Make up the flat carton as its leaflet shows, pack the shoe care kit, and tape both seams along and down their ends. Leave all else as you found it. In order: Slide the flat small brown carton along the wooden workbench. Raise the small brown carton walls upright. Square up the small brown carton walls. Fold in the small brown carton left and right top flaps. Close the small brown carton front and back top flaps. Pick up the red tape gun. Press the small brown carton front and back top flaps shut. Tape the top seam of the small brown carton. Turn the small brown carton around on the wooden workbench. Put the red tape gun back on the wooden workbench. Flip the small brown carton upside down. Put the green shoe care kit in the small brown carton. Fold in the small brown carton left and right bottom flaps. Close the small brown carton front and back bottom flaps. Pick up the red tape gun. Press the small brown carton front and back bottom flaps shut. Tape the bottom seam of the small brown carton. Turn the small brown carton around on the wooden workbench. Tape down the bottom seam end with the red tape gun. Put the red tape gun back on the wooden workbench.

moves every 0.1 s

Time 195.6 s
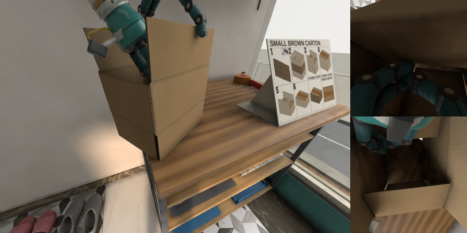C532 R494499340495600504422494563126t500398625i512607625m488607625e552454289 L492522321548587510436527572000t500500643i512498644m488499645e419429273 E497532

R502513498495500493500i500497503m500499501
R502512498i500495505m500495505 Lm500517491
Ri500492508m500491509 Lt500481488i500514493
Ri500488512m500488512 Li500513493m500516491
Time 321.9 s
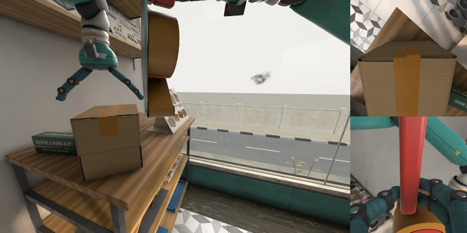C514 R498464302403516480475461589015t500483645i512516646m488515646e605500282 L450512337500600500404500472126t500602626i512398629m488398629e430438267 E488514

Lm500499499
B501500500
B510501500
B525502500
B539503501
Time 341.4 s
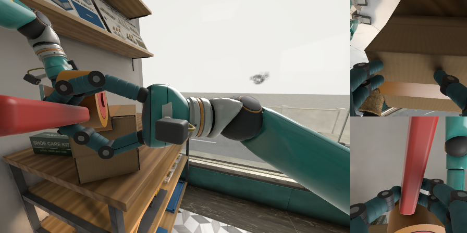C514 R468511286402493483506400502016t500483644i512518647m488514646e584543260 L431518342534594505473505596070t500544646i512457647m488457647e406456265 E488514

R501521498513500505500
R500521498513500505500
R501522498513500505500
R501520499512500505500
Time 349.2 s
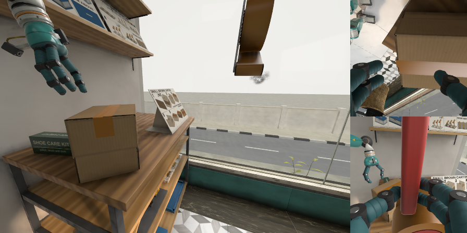C514 R547444325416516552550489586015t500483645i512516647m488515647e638472246 L433502334534594505474504596071t500545646i512456647m488457647e400445257 E488514

hold
R500500500500500500500
hold
L500502501
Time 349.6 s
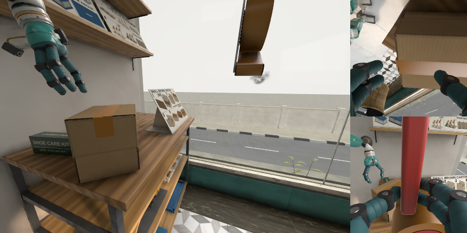C514 R547444325416516552550489586015t500483645i512516647m488515647e638472246 L433502334534594505474505596071t500545646i512456647m488457647e401445257 E488514

hold
hold
hold
hold
B501498502
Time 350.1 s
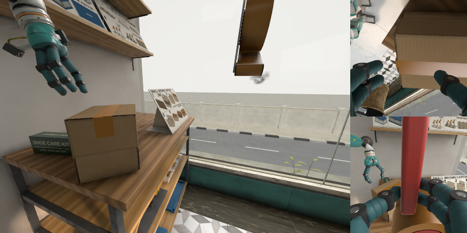C514 R547444325416516552550489586015t500483645i512516647m488515647e638472246 L433502334534594505474505596071t500545646i512456647m488457647e401445258 E488514

B501496504
Ri500474487 L501501500 B502494507
R501500500 B502493509
B503491511
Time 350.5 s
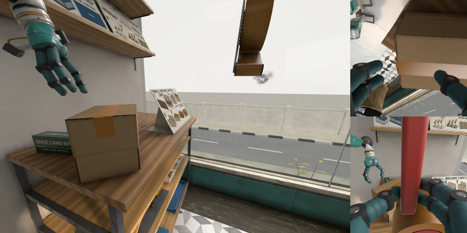C514 R547444325416516552550489586015t500483645i512516646m488515647e638472245 L433502334534594505474505596071t500545646i512456647m488457647e401445258 E488514

B503489513
B504487515
B504485517
B505483519
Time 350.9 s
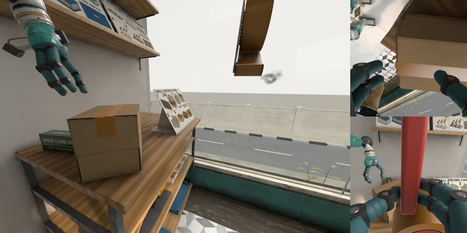C514 R547444325416516552550489586015t500483645i512516646m488515647e638472244 L433502334534594505474505596071t500545646i512456647m488457647e400445258 E488514

B505482521
B506481523
B507479525
B507477527
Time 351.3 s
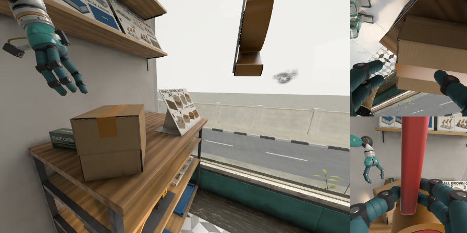C514 R547444325416516552550489586015t500483645i512516646m488515647e637472244 L433502334534594505474505596071t500545646i512456647m488457647e400445258 E488514

B507475528
B508474530
B509473532
B509471534
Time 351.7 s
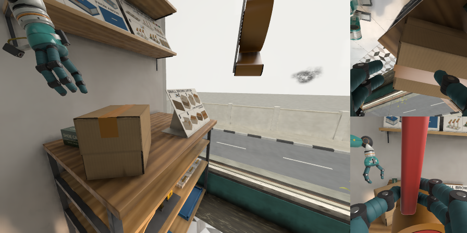C514 R547444325416516552550489586015t500483645i512516646m488515647e637472243 L433502334534594505474505596071t500545646i512456647m488457647e400445258 E488514

B509470535
B510469536
B510467538
B511466540
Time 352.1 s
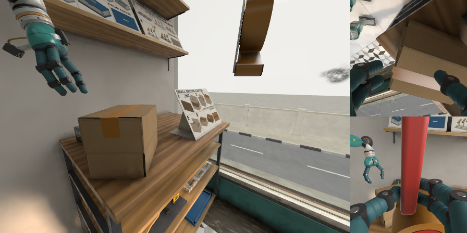C514 R547444325416516552550489586015t500483645i512516646m488515647e637472243 L433502334534594505474505596071t500545646i512456647m488457647e400445258 E488514

B511466540
B511465541
B512464543
B512463544
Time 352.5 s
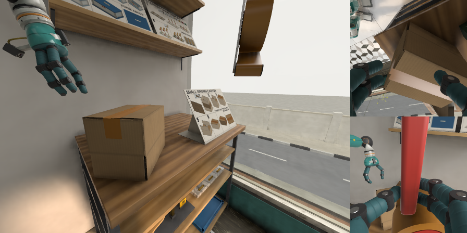C514 R547444325416516552550489586015t500483645i512516646m488515647e637472243 L433502334534594505474504596071t500545646i512456647m488457647e400445259 E488514

B512462544
B512461544
B513461546
B513461546
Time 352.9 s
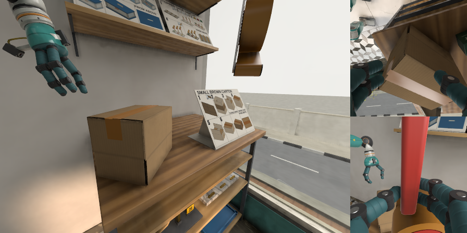C514 R547444325416516552550489586015t500483645i512516646m488515647e637472242 L433502334534594505474504596071t500545646i512456647m488457647e400445258 E488514

B513460547
B513460547
B513460547
B513460547
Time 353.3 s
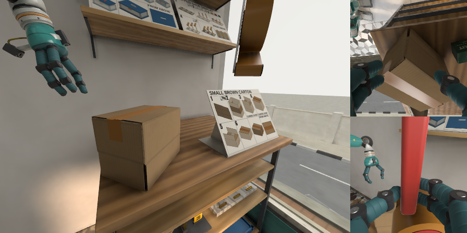C514 R547444325416516552550489586015t500483645i512516646m488515647e637472242 L433502334534594505474505596071t500545646i512456647m488457647e400445258 E488514

B513460547
B513460547
B513460547
Rm500481491 B513460547
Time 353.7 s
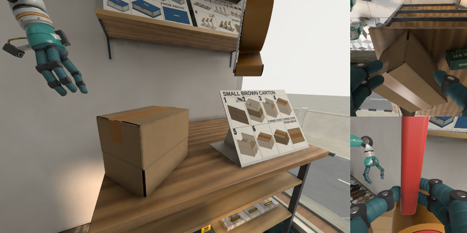C514 R547444325416516552550489586015t500483645i512516646m488515647e637472242 L433502334534594505474505596071t500545646i512456647m488457647e400445258 E488514

B513460547
B513461546
B513461545
B512462544
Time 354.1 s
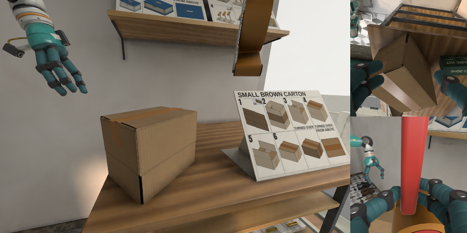C514 R547444325416516552550489586015t500483645i512516646m488514646e637472243 L433502334534594505474505596071t500545646i512456647m488457647e400445258 E488514

B512463544
B512463544
B511464542
B511465541
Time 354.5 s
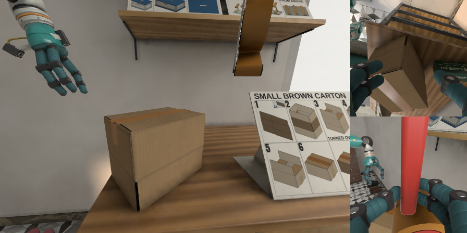C514 R547444325416516552550489586015t500483645i512516646m488514646e637472243 L433502334534594505474505596071t500545646i512456647m488457647e400445258 E488514

B511466539
B510467538
B510469537
B510470536
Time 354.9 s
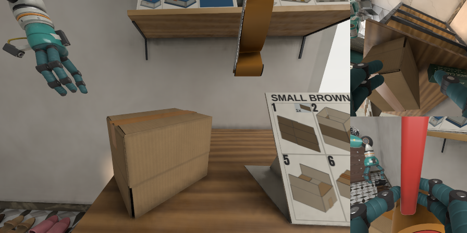C514 R547444325416516552550489586015t500483645i512516646m488514646e637472243 L433502334534594505474505596071t500545646i512456647m488457647e400445258 E488514

B509471534
B508472532
B508473531
B508475529
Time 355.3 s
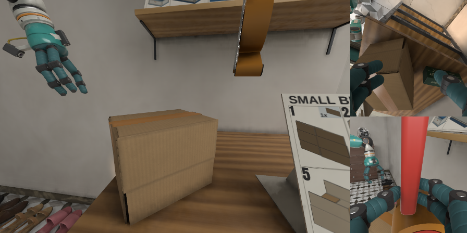C514 R547444325416516552550489586015t500483645i512516646m488514646e637472244 L433502334534594505474505596071t500545646i512456647m488457647e400445258 E488514

B508476528
B507478526
B506480524
B505481522
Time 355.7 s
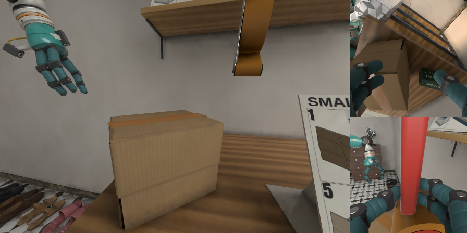C514 R547444325416516551550489586015t500483645i512516646m488514646e637472244 L433502334534594505474505596071t500545646i512456647m488457647e400445258 E488514

B505483520
B505485518
B504486516
B503488513
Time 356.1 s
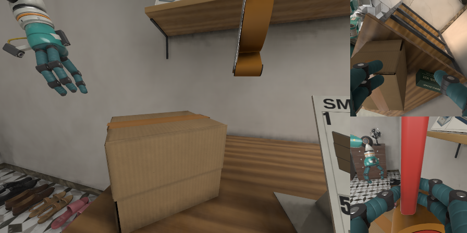C514 R547444325416516551550489586015t500483645i512516646m488514646e638472244 L433502334534594505474505596071t500545646i512456647m488457647e400445258 E488514

B503490511
B502492509
B502494508
B501496505
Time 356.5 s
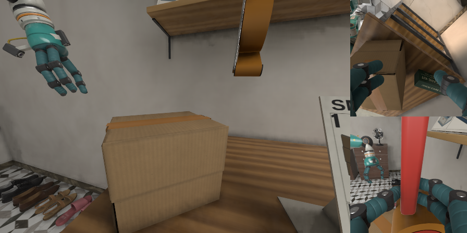C514 R547444325416516551550489586015t500483645i512516646m488514646e638472245 L433502334534594505474505596071t500545646i512456647m488457647e401445258 E488514

B501497503
hold
hold
hold
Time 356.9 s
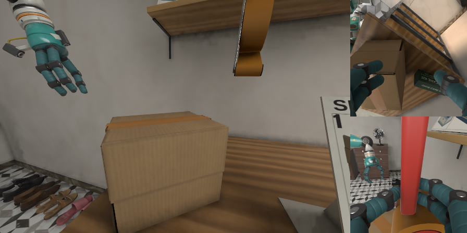C514 R547444325416516552550489586015t500483645i512516646m488514646e638472246 L433502334534594505474505596071t500545646i512456647m488457647e401445257 E488514

hold
hold
R499501500
R497503501500499499500
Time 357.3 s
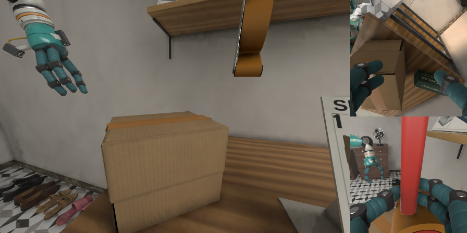C514 R546445325416516551550489586015t500483645i512516646m488514646e638472246 L433502334534594505474505596071t500545646i512456647m488457647e401445258 E488514

R495504501500498499500
R493506502499497499500
R492509502499497498500
R491511503499497498500e497495505
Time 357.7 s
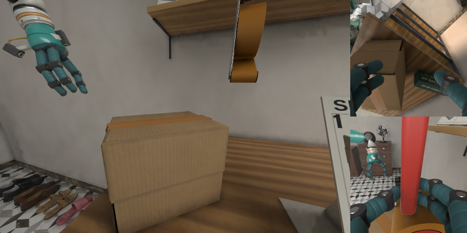C514 R543448326414519547546490588015t500483645i512516646m488514646e637472248 L433502334534594505474505596071t500545646i512456647m488457647e401445257 E488514

R490513503499496497500e497492505
R491513503499496497500e497490504
R493516504498496497500e497488503
R496512504498497497500e498483500
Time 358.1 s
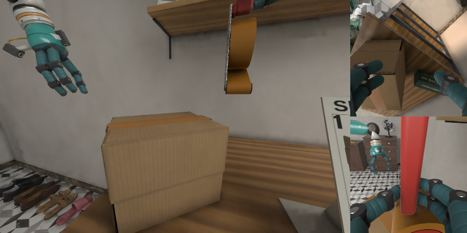C514 R540454327412523542541490591015t500483645i512516646m488514646e636468249 L433502334534594505474505596071t500545646i512456647m488457647e401445257 E488514

R498515504498498496500e498482499
R500513504498498496500e498482498
R503507503499498497500e498481496
R505511504499498497500e498485497
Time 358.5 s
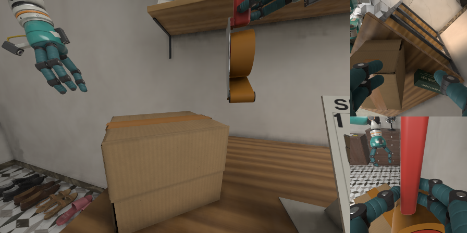C514 R540460329412530538537491592015t500483645i512516646m488514646e635460249 L433501334534594505474504596071t500545646i512456647m488457647e400445257 E488514

R506512504499499497500e498487498
R508509504498500497500e498488497
R510505503499500496500e499487495
R511512504498500496500
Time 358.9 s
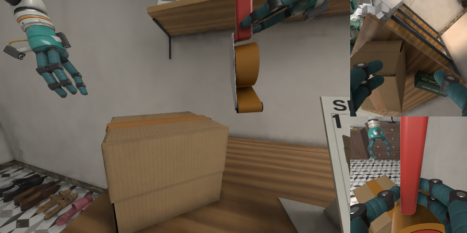C514 R544465331414535536536492593015t500483645i512516646m488514646e634455248 L433503334534594504474505596071t500545646i512456647m488457647e401446258 E488514

R513502503499501497500e499490495
R515510503498501496500
R515506503499501497500e499492495
R516503502499501497500
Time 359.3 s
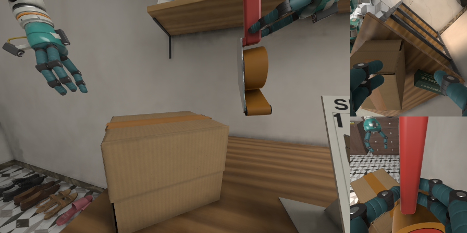C514 R550468333416539537537492593015t500483645i512516646m488514646e634451245 L433502334534594505474505596071t500545646i512456647m488457647e401445257 E488514

R516504501498501497500
R516505502498501497500
R515504502499501497500e500495495
R514503501499501497500
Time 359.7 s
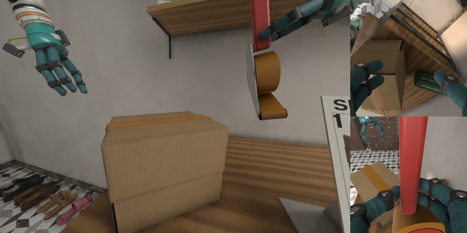C514 R557470333418544537538493592015t500483645i512516646m488514646e634450243 L433502334534594505474505596071t500545646i512456647m488457647e401445257 E488514

R512501500500501498500
R512505500499502498500
R510502500499501498500
R508500500499501498500
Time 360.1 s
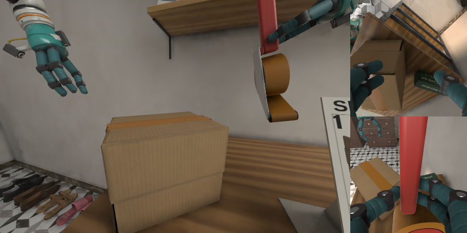C514 R562472334420546538540494592015t500483645i512516646m488514646e635450242 L433502334534594505474505596071t500545646i512456647m488457647e401445257 E488514

R505501499
hold
hold
R500499500
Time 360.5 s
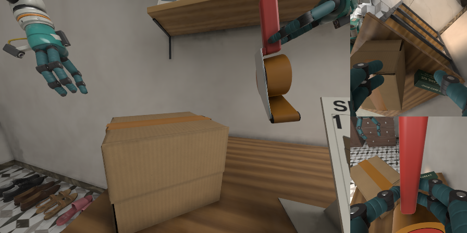C514 R563473333420547538540494591015t500483645i512516646m488514646e635450241 L433502334534594505474505596071t500545646i512456647m488457647e401445257 E488514

hold
hold
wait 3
R501499498
hold
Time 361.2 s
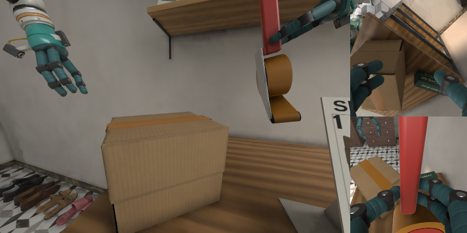C514 R563473333420547538540494591015t500483645i512516646m488514646e635450241 L433502334534594505474505596071t500545646i512456647m488457647e401445257 E488514

hold
R500499500
hold
R504503499500499499500
